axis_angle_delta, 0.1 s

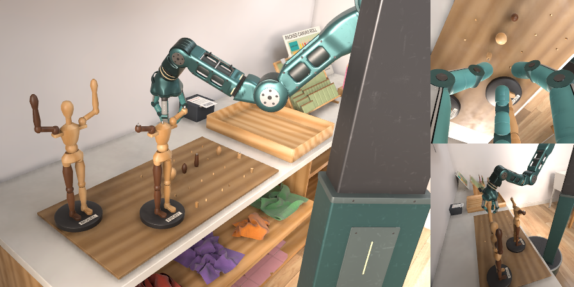R 293 482 235, 7 -7 -100, -63 -78 1, 27, tips 0 -22 153, 19 11 153, -18 11 153. Base. Camera -921 451 785, 88 -9 -46, -7 -100 6

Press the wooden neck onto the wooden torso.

position: 3.7 -4.6 -2.8; rotation: 0.25 0.04 -0.97 6.2; gripper: 2.6; thumb: 0.0 0.0 0.0; index: 0.0 0.0 0.0; middle: 0.0 0.0 0.0
base: 0.0 0.0 0.0
